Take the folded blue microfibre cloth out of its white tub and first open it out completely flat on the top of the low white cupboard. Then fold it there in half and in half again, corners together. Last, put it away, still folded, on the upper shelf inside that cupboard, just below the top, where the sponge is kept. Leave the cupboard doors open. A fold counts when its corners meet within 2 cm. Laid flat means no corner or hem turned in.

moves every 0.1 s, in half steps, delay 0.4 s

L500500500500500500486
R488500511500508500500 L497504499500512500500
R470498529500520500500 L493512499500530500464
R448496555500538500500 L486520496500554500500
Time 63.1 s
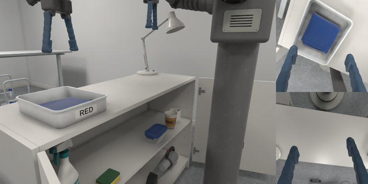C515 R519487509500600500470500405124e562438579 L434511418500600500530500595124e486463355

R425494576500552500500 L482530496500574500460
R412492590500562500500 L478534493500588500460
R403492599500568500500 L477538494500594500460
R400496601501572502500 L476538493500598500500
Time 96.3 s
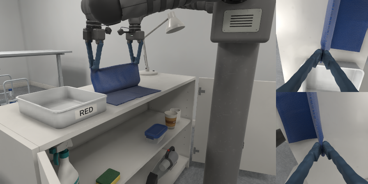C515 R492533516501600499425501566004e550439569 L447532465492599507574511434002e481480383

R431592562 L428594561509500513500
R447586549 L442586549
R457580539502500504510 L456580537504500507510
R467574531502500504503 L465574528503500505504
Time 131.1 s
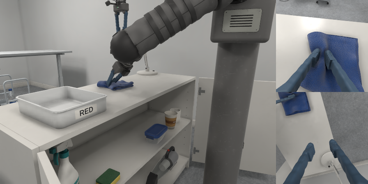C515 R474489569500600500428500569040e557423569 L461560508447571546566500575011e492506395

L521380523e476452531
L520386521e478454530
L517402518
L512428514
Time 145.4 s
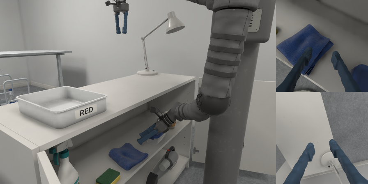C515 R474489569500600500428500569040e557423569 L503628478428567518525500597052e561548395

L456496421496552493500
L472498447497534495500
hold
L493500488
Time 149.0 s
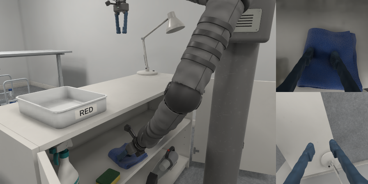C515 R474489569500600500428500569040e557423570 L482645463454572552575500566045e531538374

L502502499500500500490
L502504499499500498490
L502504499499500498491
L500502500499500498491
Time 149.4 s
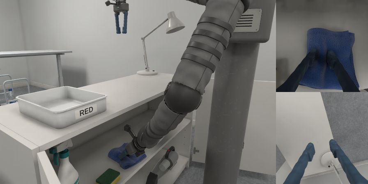C515 R474489569500600500428500569040e557423569 L482645463454572553575500566026e531538374

L502502499500500500491
L502502499500500500492
L502502499500500500494
L502502499500500500494
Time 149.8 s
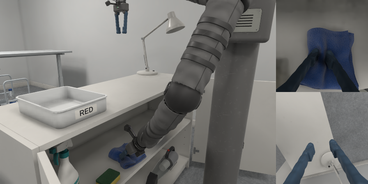C515 R474489569500600500428500569040e557423569 L482645463454572552576500566016e530538375

L500502500500500500495
L503498501502498499495
L510480506506496494495
L520456516512492489500
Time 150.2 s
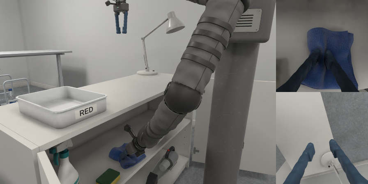C515 R474489569500600500428500569040e557423569 L482645464454572552575500566010e531538375

L531424529523488483500e485480451
L540400542531484477500
L545388555540482472500
L548390569547478468500
L547398584556476465500
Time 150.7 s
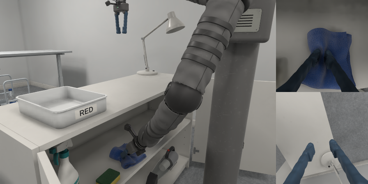C515 R474489569500600500428500569040e557423570 L484642465455571554574496567009e530537371

L545406594561476465500
L538422588556478468500
L530438573548482475500
L518460547532486483500
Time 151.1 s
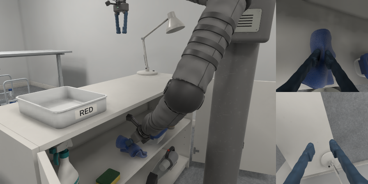C515 R474489569500600500428500569040e557423570 L490628471459567561566476571009e530535365

hold
hold
hold
hold
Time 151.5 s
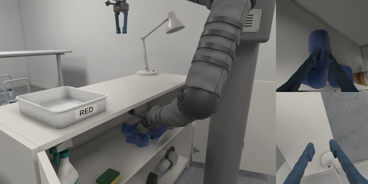C515 R474489569500600500428500569040e557423570 L497614486461554575549443566008e542540366

hold
hold
hold
hold
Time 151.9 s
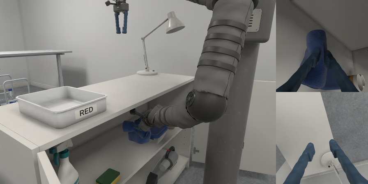C515 R474489569500600500428500569040e557423570 L497612488461551577546439564008e545541367

hold
hold
hold
hold
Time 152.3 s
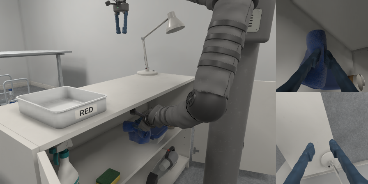C515 R474489569500600500428500569040e557423569 L497612488461551577546439564008e545541367

hold
hold
hold
hold
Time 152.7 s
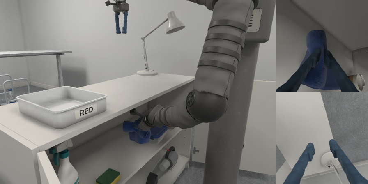C515 R474489569500600500428500569040e557423569 L497612488461551577546439564008e545541367

hold
hold
hold
L488518486509502491500
L475536470514504484500
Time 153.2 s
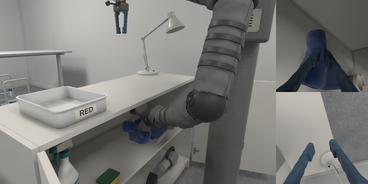C515 R474489569500600500428500569040e557423570 L497612488461551577546439564008e545541367

L463554452515506481500
L457562441510506485500
L454566434501506493500
L453566432487506500500
L455562436466504513500
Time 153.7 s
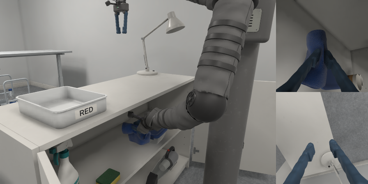C515 R474489569500600500428500569040e557423569 L495615486464549579544434561008e544541367

L456556439447504528500
L459554440432502538500e414464500
L461550444427502546500e419470518
L464546445424500549500
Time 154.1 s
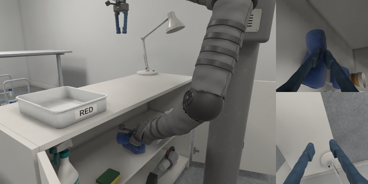C515 R474489569500600500428500569040e557423569 L488626475468552579545435561008e540540367

L467542452426500548500
L474538460439500539500
L479538468456500528500
L484538479478500514500
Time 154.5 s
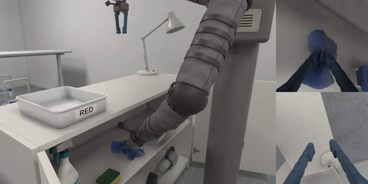C515 R474489569500600500428500569040e557423569 L482634467455568558556471577007e530536368

L491536487496500502500
L496528493
hold
hold
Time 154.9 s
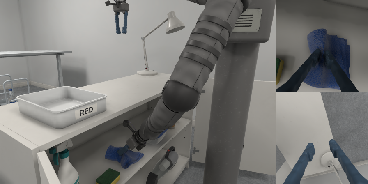C515 R474489569500600500428500569040e557423569 L478640461443572540559502581007e529537375

hold
hold
hold
L500504500504500498500
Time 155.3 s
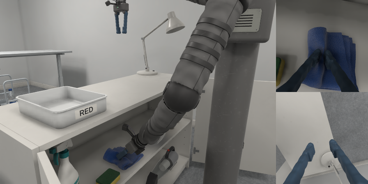C515 R474489569500600500428500569040e557423569 L477644460444572541559500581007e530538376

L500508500506500494505
L500508500506500494500
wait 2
L500502500
hold
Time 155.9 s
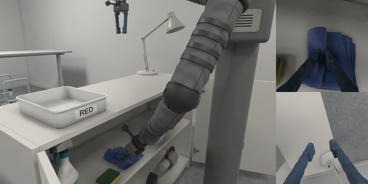C515 R474489569500600500428500569040e557423570 L477644460445572542559498581007e530538376

L500502500500500500511
L499502498
L498502496500500500513
L495500496
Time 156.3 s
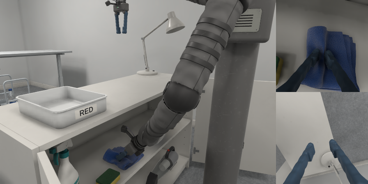C515 R474489569500600500428500569040e557423570 L477645460446572543559496581012e530538376

L495502496500500500514
L495502496
L494502494500500500511
L494502494
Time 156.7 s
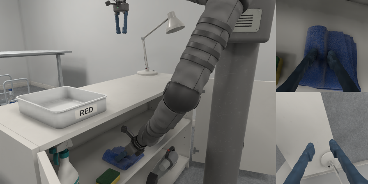C515 R474489569500600500428500569040e557423569 L477645460446572543559496581036e530538376

L494502492
hold
L497502495
Le496498500
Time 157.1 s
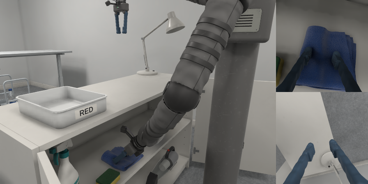C515 R474489569500600500428500569040e557423569 L477645460446572543559496581060e530538376

hold
hold
hold
hold
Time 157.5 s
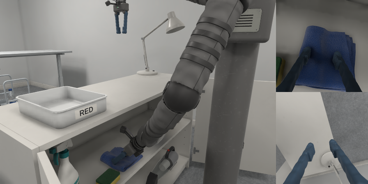C515 R474489569500600500428500569040e557423569 L476645459446572543559496581060e530538376

L503482496
L508462494500498500500
L524442494499494503500
L543432500499488503500e514494454
